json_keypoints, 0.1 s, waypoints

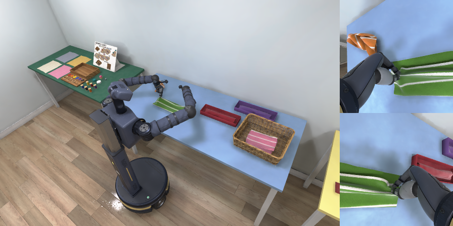R 604 -140 70, -37 12 -92, 89 -25 -39, 0, tips 14 38 125, 17 52 126, 7 44 67, -10 42 60, -21 41 54. L 571 176 70, -33 -20 -92, -81 -44 39, 0, tips 10 -42 124, 17 -52 126, 7 -45 62, -10 -43 56, -22 -42 51. Base. Camera -433 -1072 1336, 48 55 -69, 68 -72 -10
{"right": {"points": [648.8, -155.0, 180.8, 595.2, -137.9, 74.3, 612.9, -142.9, 66.5], "thumb": [14.3, 38.3, 125.1], "index": [17.0, 52.0, 125.8], "middle": [6.5, 43.6, 67.0], "ring": [-10.0, 41.6, 59.8], "little": [-21.3, 40.7, 53.8]}, "left": {"points": [611.0, 200.6, 180.9, 563.1, 172.0, 74.2, 579.2, 180.9, 66.4], "thumb": [10.5, -42.0, 124.4], "index": [16.9, -52.3, 125.8], "middle": [6.5, -44.9, 62.4], "ring": [-9.7, -42.6, 56.0], "little": [-22.0, -41.9, 51.0]}, "base": [0.0, 0.0, 0.000]}

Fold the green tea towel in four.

{"right": {"points": [648.4, -146.6, 181.6, 614.3, -134.6, 66.7, 633.7, -140.7, 62.2], "thumb": [16.0, 48.4, 122.2], "index": [17.9, 43.9, 123.4], "middle": [6.5, 43.9, 66.4], "ring": [-10.4, 41.9, 58.3], "little": [-21.4, 40.8, 53.2]}, "left": {"points": [612.3, 191.8, 183.0, 582.3, 172.8, 68.0, 599.1, 182.7, 63.7], "thumb": [16.3, -55.2, 120.1], "index": [19.2, -38.9, 121.6], "middle": [6.5, -44.6, 63.1], "ring": [-9.8, -42.8, 55.7], "little": [-21.6, -41.8, 51.1]}, "base": [0.0, 0.0, -0.001]}
